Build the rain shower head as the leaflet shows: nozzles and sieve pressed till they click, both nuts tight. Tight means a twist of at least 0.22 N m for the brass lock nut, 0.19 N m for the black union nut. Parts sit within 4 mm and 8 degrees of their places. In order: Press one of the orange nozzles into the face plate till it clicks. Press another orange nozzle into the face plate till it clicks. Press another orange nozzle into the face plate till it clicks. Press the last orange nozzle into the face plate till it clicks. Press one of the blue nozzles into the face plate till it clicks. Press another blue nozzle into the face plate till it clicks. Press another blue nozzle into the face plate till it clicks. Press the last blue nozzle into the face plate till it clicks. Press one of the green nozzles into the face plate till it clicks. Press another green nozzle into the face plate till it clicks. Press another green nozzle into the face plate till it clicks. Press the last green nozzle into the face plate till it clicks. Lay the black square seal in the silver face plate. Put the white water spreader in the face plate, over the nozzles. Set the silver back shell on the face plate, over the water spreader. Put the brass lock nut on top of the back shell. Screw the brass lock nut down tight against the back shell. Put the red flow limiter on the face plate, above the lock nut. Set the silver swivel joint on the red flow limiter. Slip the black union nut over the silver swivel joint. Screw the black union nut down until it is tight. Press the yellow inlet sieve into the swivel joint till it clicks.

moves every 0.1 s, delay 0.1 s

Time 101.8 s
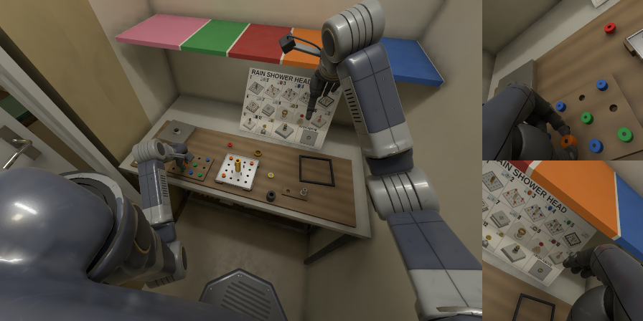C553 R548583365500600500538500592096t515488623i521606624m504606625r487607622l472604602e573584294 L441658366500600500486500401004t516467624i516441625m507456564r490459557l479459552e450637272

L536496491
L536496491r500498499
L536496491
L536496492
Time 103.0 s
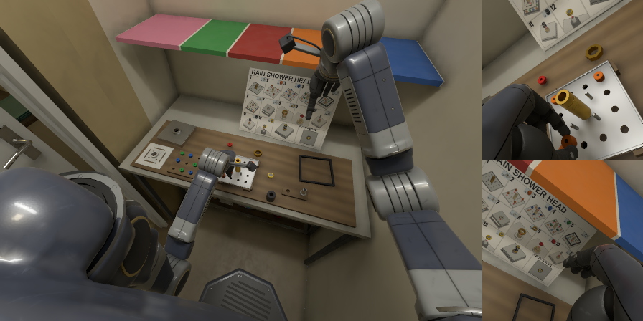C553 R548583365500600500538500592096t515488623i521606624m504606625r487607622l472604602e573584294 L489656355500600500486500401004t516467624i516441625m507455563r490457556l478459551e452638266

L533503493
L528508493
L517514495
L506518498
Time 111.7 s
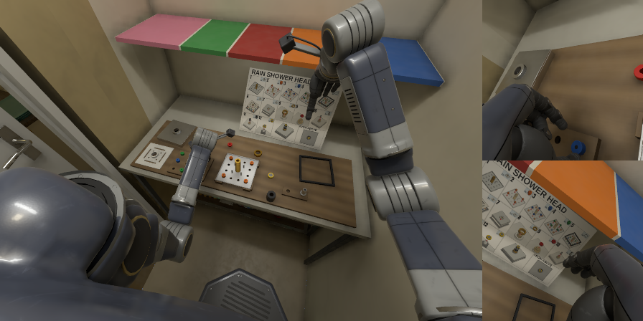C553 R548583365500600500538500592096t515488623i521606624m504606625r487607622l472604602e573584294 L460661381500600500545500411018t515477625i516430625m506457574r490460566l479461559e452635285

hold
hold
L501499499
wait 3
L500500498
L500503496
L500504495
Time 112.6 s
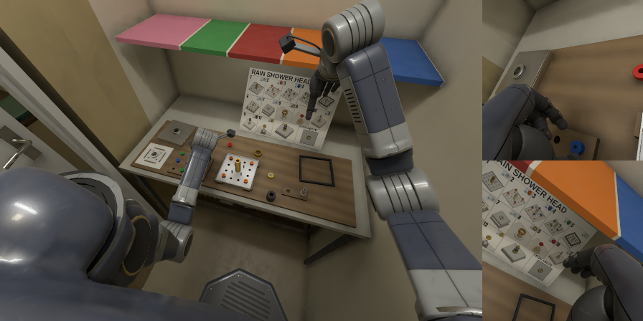C553 R548583365500600500538500592096t515488623i521606624m504606625r487607622l472604602e573584294 L460662381499600500545500411018t515477625i516430625m506457574r490460566l479461559e452635285

L501504496
L501505498
L501505499
L501505499
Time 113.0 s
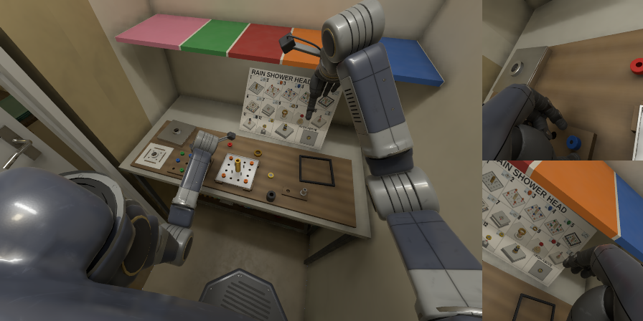C553 R548583365500600500538500592096t515488623i521606624m504606625r487607622l472604602e573584294 L460664380499600500545500411018t515477625i516430625m506457574r490460566l479461559e452635283

L501505499
L500504499
L500503499
hold
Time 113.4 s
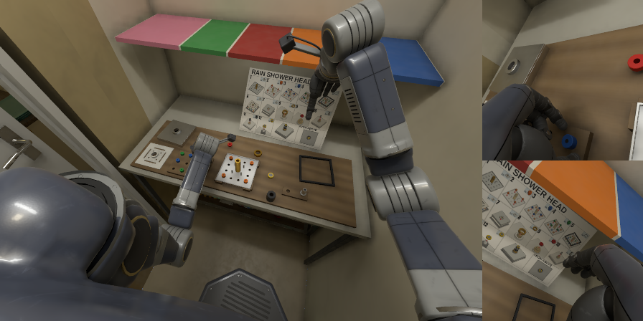C553 R548583365500600500538500592096t515488623i521606624m504606625r487607622l472604602e573584294 L460666380499600500545500411018t515477625i516430625m506457574r490460566l479461559e452636283

L500499499
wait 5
L501499498t500498500
Lt500493500i500504500
L500499499
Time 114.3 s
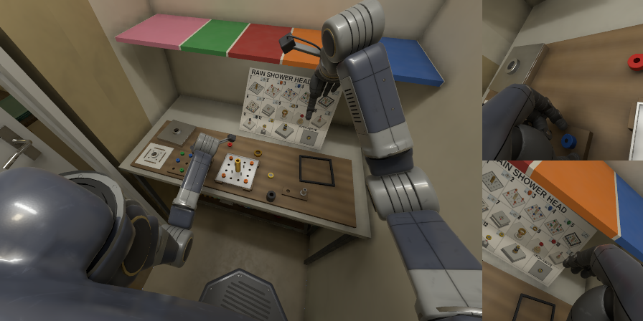C553 R548583365500600500538500592096t515488623i521606624m504606625r487607622l472604602e573584294 L460667380500600500545500411017t515476625i516430625m506457574r490460566l479461559e452636283

Lt500494500i500504500
Lt500495500i500504500
Lt500495500i500504500
Lt500495500i500504500
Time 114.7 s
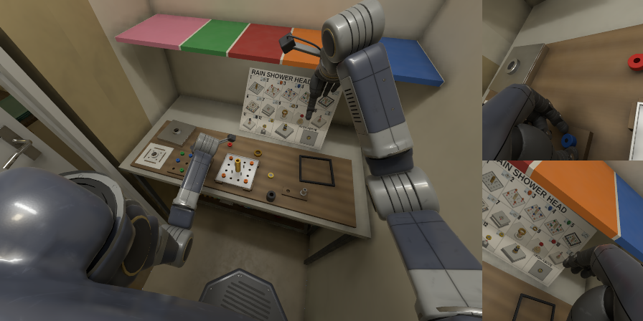C553 R548583365500600500538500592096t515488623i521606624m504606625r487607622l472604602e573584294 L460667380499600500545500411007t515468625i516435625m506457574r490460566l479461559e452636283

Lt500495500i500505500
Lt500499499i500505500
Lt500495498i500503499
L500498499t501491497i501507497m500500498r500500498l500500498
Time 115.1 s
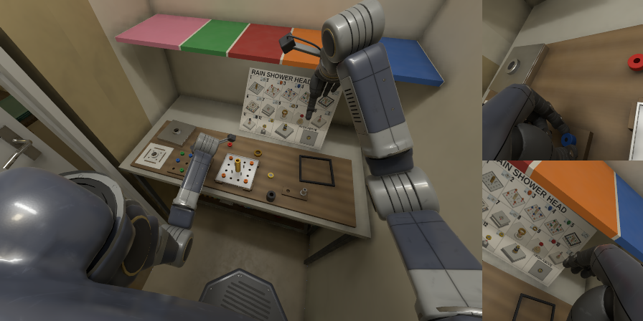C553 R548583365500600500538500592096t515488623i521606624m504606625r487607622l472604602e573584294 L460666380499600500545500411004t515467625i516438626m506457574r490460566l479461559e452636283

L500496498t501487496i501509496m500500497r500500497l501500497
L500493498t501489497i501509497
L501490498m500500497r500500497l501499497
L502485498m500500497r500500497
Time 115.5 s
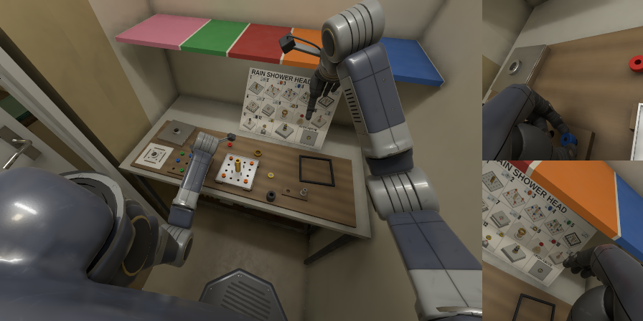C553 R548583365500600500538500592096t515488623i521606624m504606625r487607622l472604602e573584294 L460665379499600500545500411002t515465624i515438625m506457571r490460563l479461556e452636283

L506483496m500500497l500500498
L515486490t500490497m500500497r500500497l500500498
L524492483500499500500
L531496479m500500497r500499497l500499498
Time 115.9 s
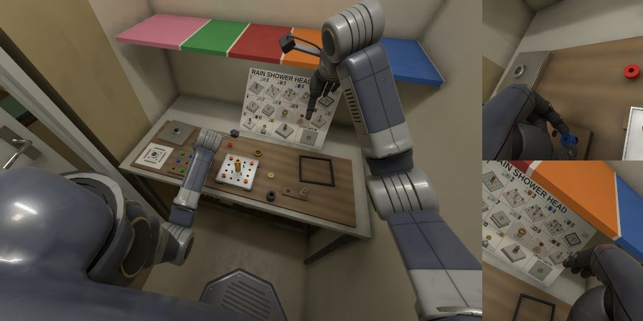C553 R548583365500600500538500592096t515488623i521606624m504606625r487607622l472604602e573584294 L465659377500600500545500411002t515465624i515438625m506456567r490460560l479460554e453635284

L534498479
L533501480m500500497
L529504482500500499500m500499498r499499499l500499499
L519510487
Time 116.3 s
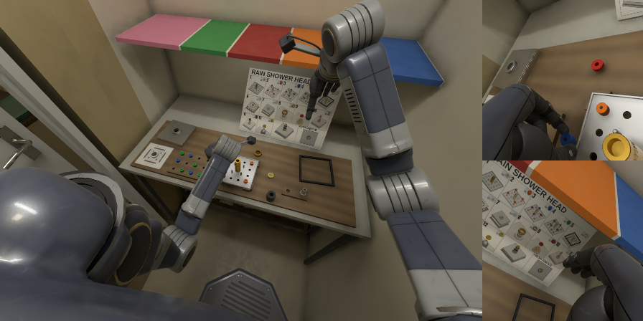C553 R548583365500600500538500592096t515488623i521606624m504606625r487607622l472604602e573584294 L479659368500600500546501411002t515465624i515438625m506456564r490459557l479459552e454636281

L510515493
L503511497t501490497m500499499r500499499
hold
hold
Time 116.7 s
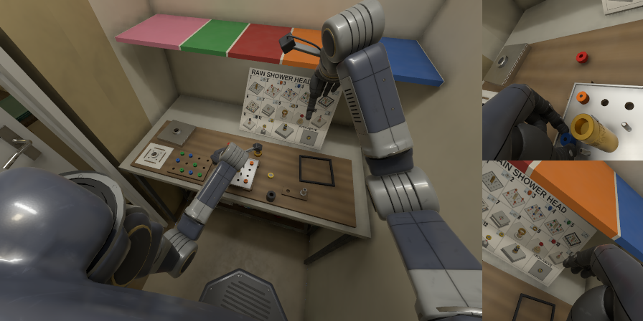C553 R548583365500600500538500592096t515488623i521606624m504606625r487607622l472604602e573584294 L483664366500600500546500411003t515465624i515438625m506455563r490458557l478459551e455636279

hold
hold
hold
hold
hold
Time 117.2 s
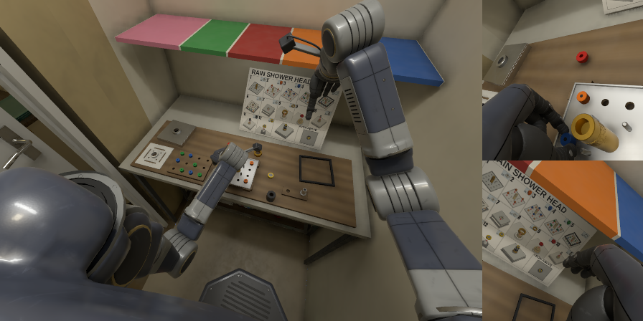C553 R548583365500600500538500592096t515488623i521606624m504606625r487607622l472604602e573584294 L483664366500600500546500411003t515465624i515438625m506455562r490458556l478459551e454636279

L498499499
L497499499
hold
hold
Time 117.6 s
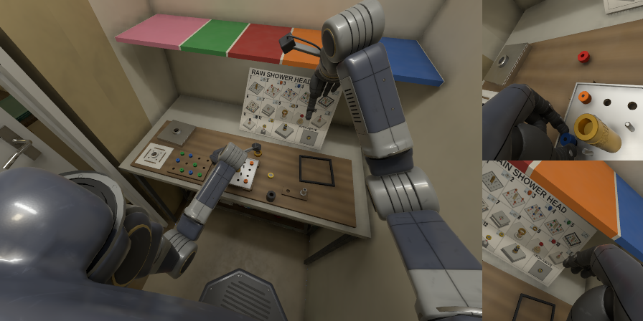C553 R548583365500600500538500592096t515488623i521606624m504606625r487607622l472604602e573584294 L482663366500600500546500411003t515465624i515438625m506455562r490458556l478459551e454637278

hold
L500499498
hold
L501500497
hold
L500500498
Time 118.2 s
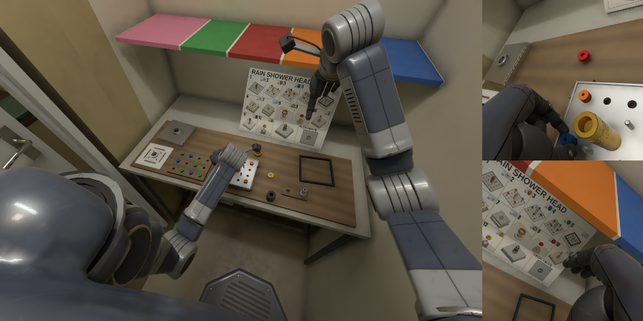C553 R548583365500600500538500592096t515488623i521606624m504606625r487607622l472604602e573584294 L482664365500600500546500411003t515465624i515438625m506455562r490458556l478459551e454637278

hold
L499501499
L500502499
L500502499
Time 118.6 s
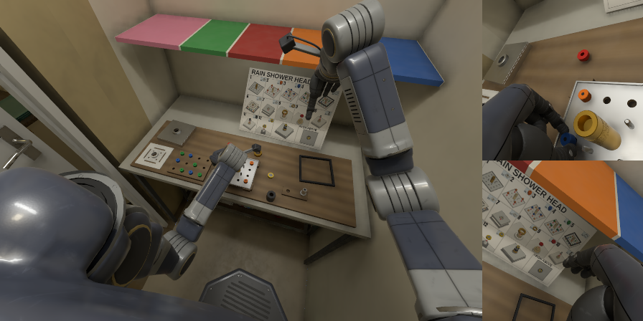C553 R548583365500600500538500592096t515488623i521606624m504606625r487607622l472604602e573584294 L482664365500600500546500411003t515465624i515438625m506455562r490458556l478459551e454637277

L500502499
L500502498
L500502498
L500499499
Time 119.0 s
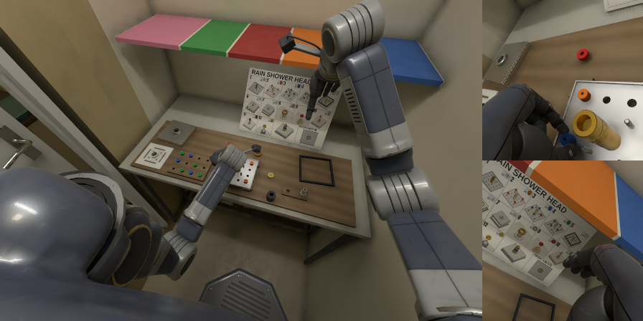C553 R548583365500600500538500592096t515488623i521606624m504606625r487607622l472604602e573584294 L482665365500600501546500411003t515465624i515438625m506455562r490458556l478459551e454637277

hold
hold
hold
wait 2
Lt501488496i502512496
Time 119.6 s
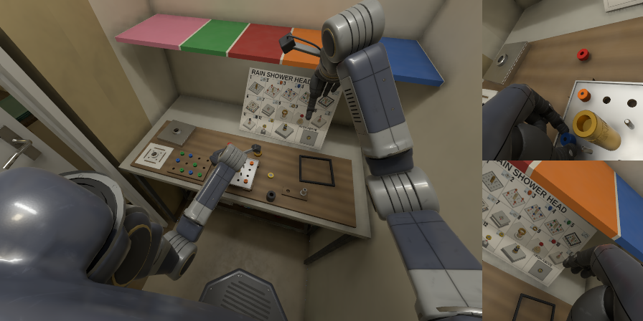C553 R548583365500600500538500592096t515488623i521606624m504606625r487607622l472604602e573584294 L482664365500600500546500411003t515465624i515438625m506455562r490458556l478459551e454637277

L500502498t502482494i503518494m500500501
L500504498t502481493i503519493
L500506498
L500506498
hold
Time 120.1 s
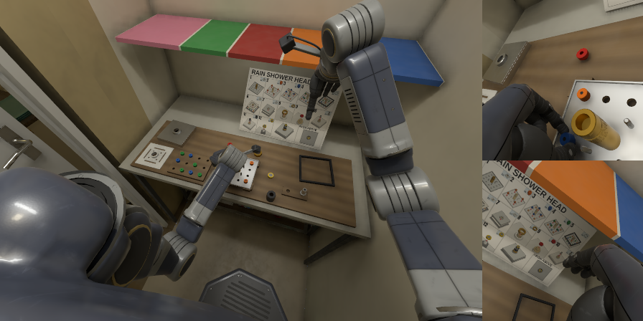C553 R548583365500600500538500592096t515488623i521606624m504606625r487607622l472604602e573584294 L482665366500600501546501411002t515464624i515438625m506455563r490458556l478459551e454637277

L500505497
hold
L499505497
hold
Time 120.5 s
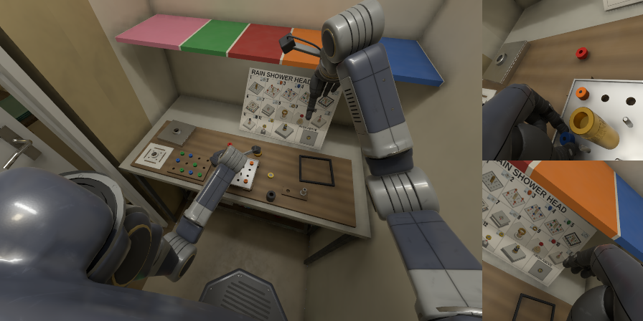C553 R548583365500600500538500592096t515488623i521606624m504606625r487607622l472604602e573584294 L482666365500600501546501411002t515464624i515438625m506455563r490458556l478459551e454637277

L499505497
hold
hold
hold
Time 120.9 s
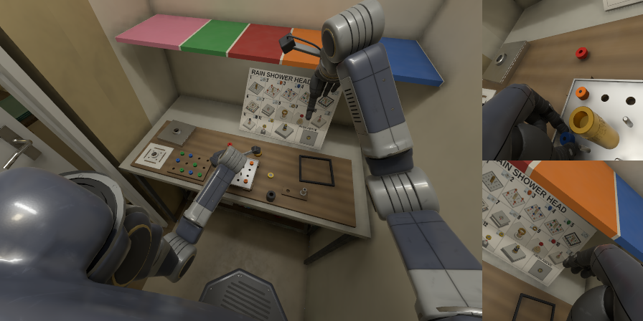C553 R548580362500600500539500592096t515488623i521606624m504606625r487607622l472604602e573581291 L482663362500600501546501411002t515464624i515438625m506455563r490458556l478459551e454634273

L500501499t501491497i502510497
L500502498t500499500i500500501
L500501498t500501500i500499500
L499499498t500503500i500497500
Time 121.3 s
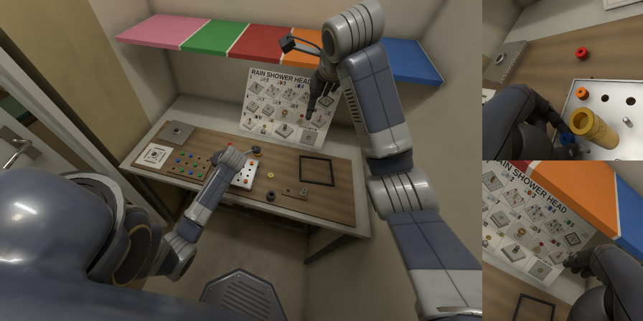C553 R548583365500600500538500592096t515488623i521606624m504606625r487607622l472604602e573584294 L482666365500600501546500411003t515464624i516437625m506455563r490458556l478459551e454637277

L499496499t500504500i500497500
L500492499t500507500i500496500m500500502r500501502l500501502
L501488499t500506500m500503504r500501504l500501504
L501488499i499500500m500502508l500501503
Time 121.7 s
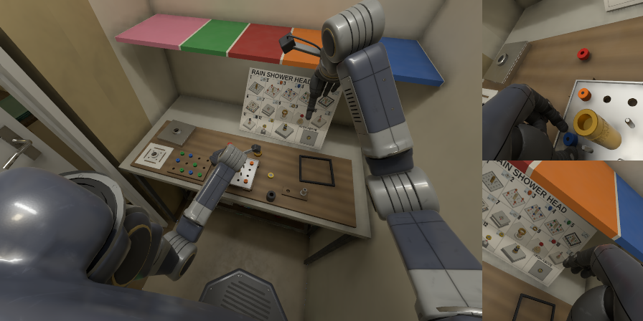C553 R548583365500600500538500592096t515488623i521606624m504606625r487607622l472604602e573584294 L482664365500600500546500411011t515470624i515432626m506455564r490458557l478459552e454637277

L500492499t500502500i500501500m500501507r500501506l501501505
Lm500500503
L500499499t500501500m500500502r500501505l501501504
Lm500500502r500500502l500500502
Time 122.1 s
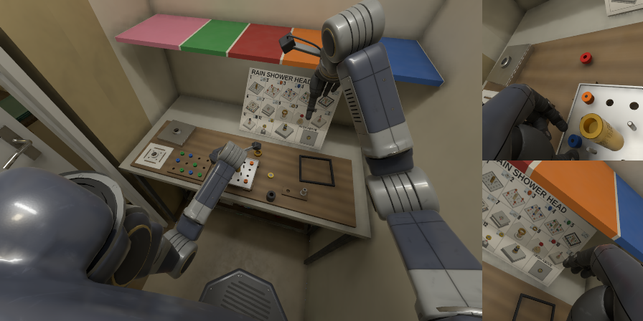C553 R548583365500600500538500592096t515488623i521606624m504606625r487607622l472604602e573584294 L482661365500600500546500411013t515473624i515432626m506457571r490459563l479461557e454637278

L500499499t500504500i500497500r500500502
L498494500500502500500m500499502
L494490503500505500500
L489493506500510500500
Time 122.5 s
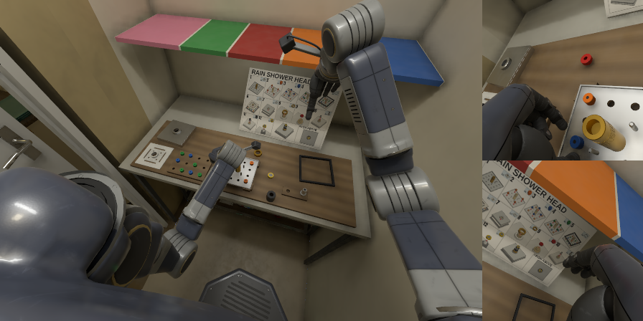C553 R548583365500600500538500592096t515488623i521606624m504606625r487607622l472604602e573584294 L481660365500600500544500410018t515476624i515430626m506457574r490460566l479461559e454636278

L484497508500515500500
L481499509500516500500
L480500509501516500500
L481500508501516500500
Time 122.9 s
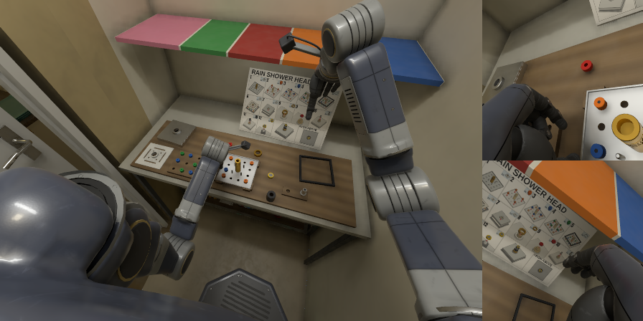C553 R548583365500600500538500592096t515488623i521606624m504606625r487607622l472604602e573584294 L475659369500600500527500404019t515477624i515429626m506456574r490460566l479461559e453637277

L481499507500516500500
L482499507500516500500
L483500507501516500500
L483499507501516500500
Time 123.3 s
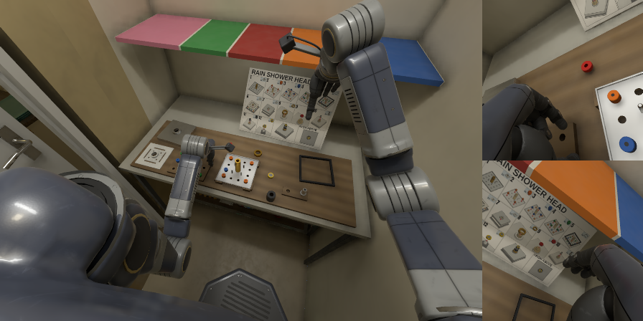C553 R548583365500600500538500592096t515488623i521606624m504606625r487607622l472604602e573584294 L466659373500600500499500400019t515477624i515429626m506456574r490460566l479461559e452637276

L483498507500516500500
L485499506500516500500
L487499505501517500500
L487499505501517500500
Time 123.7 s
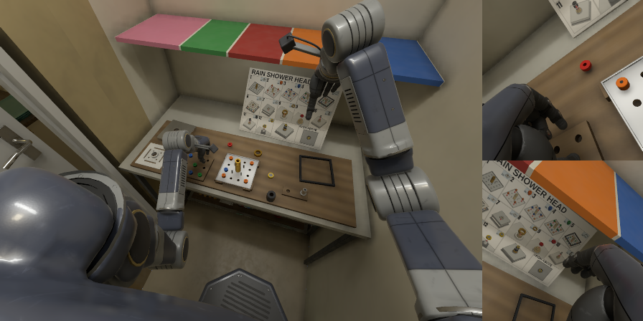C553 R548583365500600500538500592096t515488623i521606624m504606625r487607622l472604602e573584294 L459659377501600500474500403019t515477624i515429626m506456574r490460566l479461559e450636280

L487499505500516500500
L488500505500516500500
L489500505500516500500
L488500505500516500500
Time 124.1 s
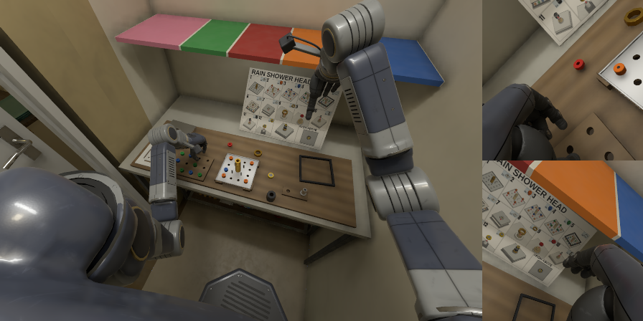C553 R548583365500600500538500592096t515488623i521606624m504606625r487607622l472604602e573584294 L453659380501600500451501413019t515477624i515429626m506456574r490460566l479461559e447634286

L488500504500516500500
L488500504500516500500
L488500505501516500500
L488499505501516500500
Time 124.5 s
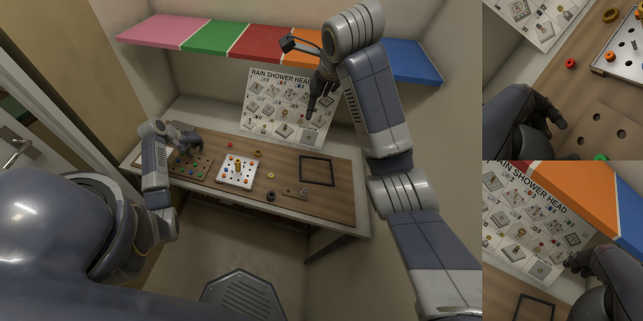C553 R548583365500600500538500592096t515488623i521606624m504606625r487607622l472604602e573584294 L447659382501600500431501428019t515477624i515429626m506456574r490460566l479461559e443631293

L488499505500516501500
L488499505500516501500
L488499505500515500500
L491504503500511500500
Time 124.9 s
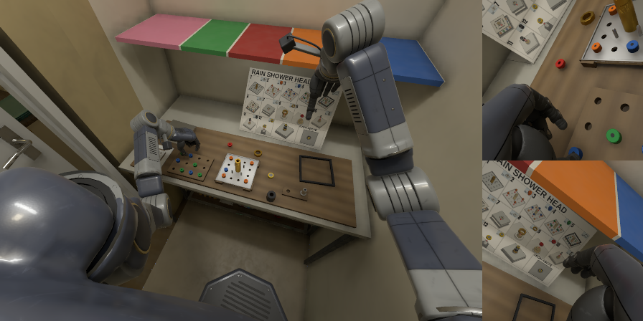C553 R548583365500600500538500592096t515488623i521606624m504606625r487607622l472604602e573584294 L443659385500600500417500444019t515477624i515429626m506456574r490460566l479461559e438626301

L495508501500507500500
L499506500
hold
hold
